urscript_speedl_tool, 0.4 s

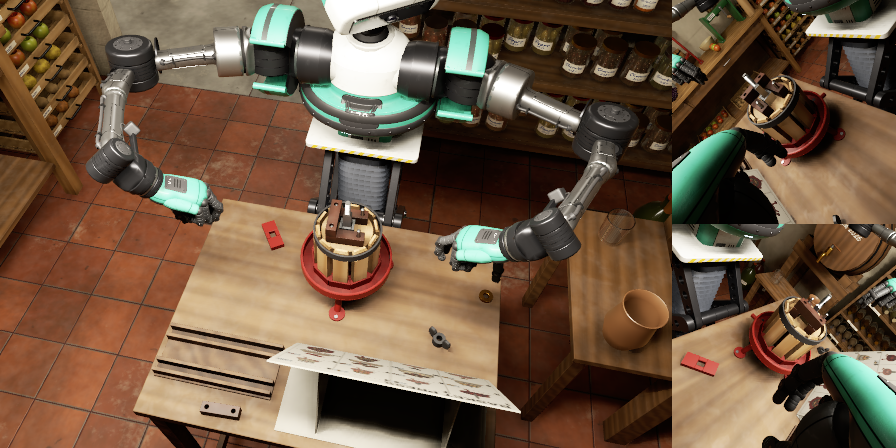R -276 874 658, 0 100 1, 99 0 13, 31, tips 15 24 125, 24 70 126, 7 70 125, -10 40 66, -21 39 60. L 252 872 545, 0 100 0, 85 0 -52, 90, tips 15 6 124, 24 -100 125, 6 -99 125, -10 -40 66, -22 -39 60. Base. Camera 1146, 0 81 59, 100 0 0

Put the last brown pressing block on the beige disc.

speedl(in_tool([-0.133, -0.008, 0.081, -0.01, 0.01, 0.78]), a=5) # right
rq_move(144) # right
set_thumb([0.000, -0.006, 0.000]) # right
set_index([0.000, 0.009, 0.000]) # right
set_middle([0.000, 0.009, 0.000]) # right
set_ring([0.000, 0.000, 0.000]) # right
set_little([0.000, 0.000, 0.000]) # right
speedl(in_tool([0.000, 0.000, 0.000, 0.00, 0.00, 0.00]), a=5) # left
rq_move(16) # left
set_thumb([0.000, 0.000, 0.000]) # left
set_index([0.000, 0.000, 0.000]) # left
set_middle([0.000, 0.000, 0.000]) # left
set_ring([0.000, 0.000, 0.000]) # left
set_little([0.000, 0.000, 0.000]) # left
set_base([0.000, 0.000, 0.000])
